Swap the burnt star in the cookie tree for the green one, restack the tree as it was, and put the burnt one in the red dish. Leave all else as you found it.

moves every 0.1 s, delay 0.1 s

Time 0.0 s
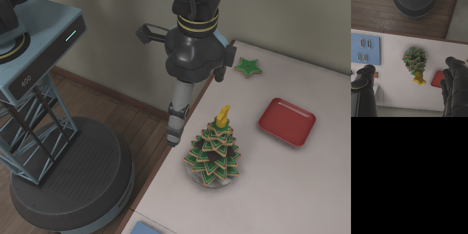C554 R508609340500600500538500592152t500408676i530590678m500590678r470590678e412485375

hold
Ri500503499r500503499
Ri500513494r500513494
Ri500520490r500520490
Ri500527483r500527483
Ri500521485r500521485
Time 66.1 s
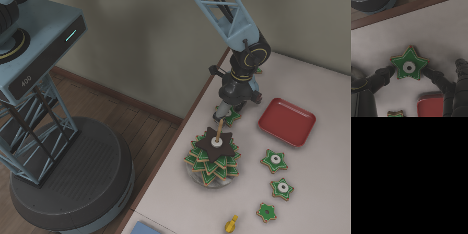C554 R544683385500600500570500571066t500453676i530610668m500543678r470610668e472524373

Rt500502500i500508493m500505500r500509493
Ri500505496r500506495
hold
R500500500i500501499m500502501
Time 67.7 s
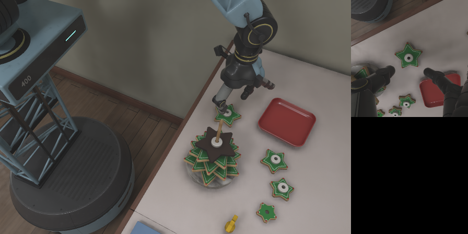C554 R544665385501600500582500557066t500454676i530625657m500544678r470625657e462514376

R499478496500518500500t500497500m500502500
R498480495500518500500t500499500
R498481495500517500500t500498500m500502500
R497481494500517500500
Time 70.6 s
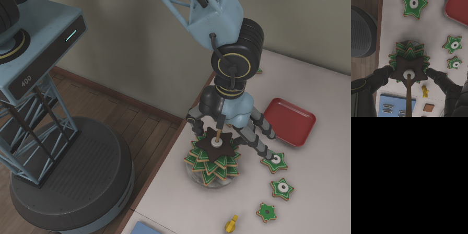C554 R527651346500600500595500470074t500450676i530625657m500548678r470625657e447503371

R500505500t500501500m500501500r500502498
R500503500m500501500
Ri500501499m500501500
hold
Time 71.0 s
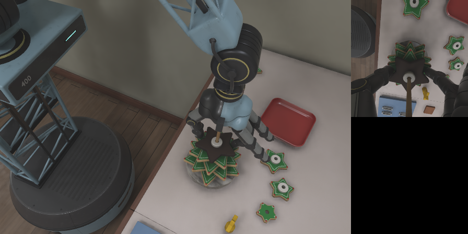C554 R527654346500600500596500470072t500451676i530623658m500547678r470622660e448504371

Rt500503500m500496500r500502498
Rt500507500m500493500
Rt500510500m500490500
Rt500502500i500501499m500498500
Rt500504499i500499500m500493499r500501499
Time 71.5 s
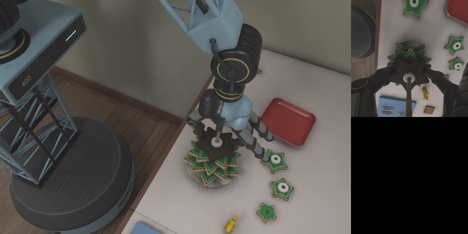C554 R527654346500600500596500470062t500456676i530623658m500541678r470622659e448504371

Rt500507498i500496504m500487497r500497502
Rt500510498i500493506m500485497r500493506
Ri500492506r500492506
Rt500511498i500492506m500485497r500494504
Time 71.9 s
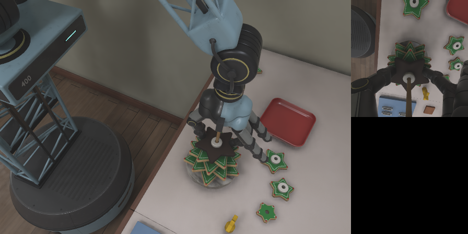C554 R527654346500600500596500470059t500457676i530618663m500540678r470616664e448504371

Ri500494504r500495503
Ri500494504r500494504
Ri500495503r500493504
Ri500495503r500493504
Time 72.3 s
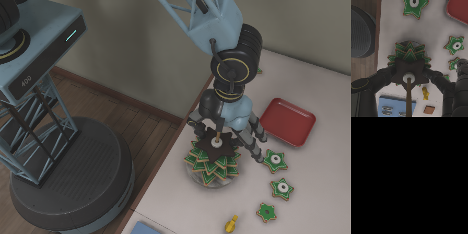C554 R527654346500600500596500470059t500458676i530609669m500540678r470609669e448504371

R500498500
R500494500i500496502r500495502
R500490500
R500488500i500496502r500496502
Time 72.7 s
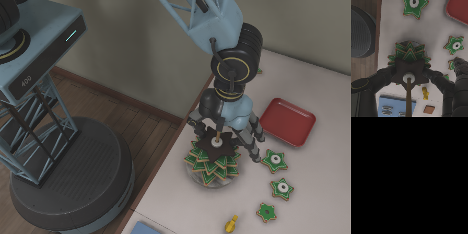C554 R527653346500600500596500470059t500458676i530604672m500540678r470601674e448503371

R500486500i500496502r500495502
R500486500
R500486500i500497501
R500486500
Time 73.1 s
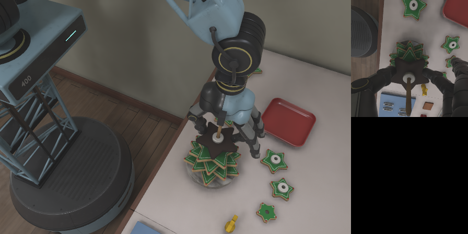C554 R527647346500600500596500470059t500458676i530599675m500540678r470595676e445501372

R500485500i500497501
R500485500
R499486500
R499487500
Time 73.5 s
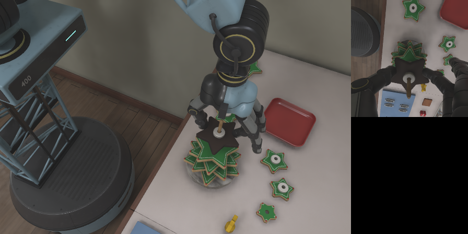C554 R527641346500600500596500470059t500458676i530596676m500540678r470594676e442499373

R500486499
R500485500
R500486500
R500486500
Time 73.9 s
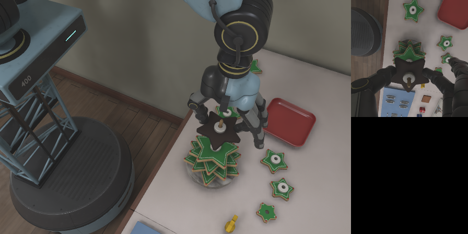C554 R527636346500600500596500470059t500458676i530596676m500540678r470594676e439497375

R500486500
R500486500
R500486500
R500486500
